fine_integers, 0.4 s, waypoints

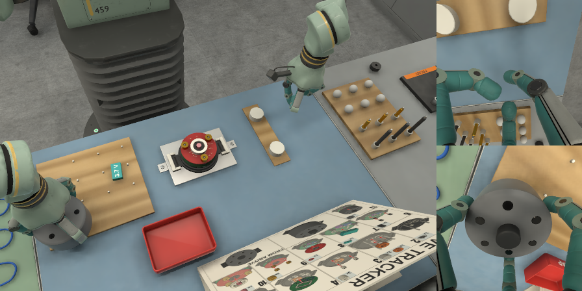R 556 -262 61, 0 0 -100, 1 100 0, 98, tips 0 -58 147, 48 28 147, -49 29 147. L 460 350 80, -2 -1 -100, -93 -38 2, 9, tips 0 0 147, 16 -10 108, -16 -10 109. Base. Camera 845 -93 721, -44 27 -86, 40 91 8
55605,-26230,6103,-86,-31406,37,9763,0,-5787,14678,4818,2756,14679,-4942,2854,14664,45980,35037,7998,25870,-17424,-128,942,0,-18,14681,1643,-969,10836,-1627,-956,10854,0,0,0

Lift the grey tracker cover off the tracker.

55633,-26181,4570,-106,-31431,89,8275,0,-3937,14548,2332,1458,14361,-2327,1325,14328,45831,35669,7995,25811,-18018,3,953,0,-59,14677,1646,-975,10866,-1646,-983,10925,12,-7,-1
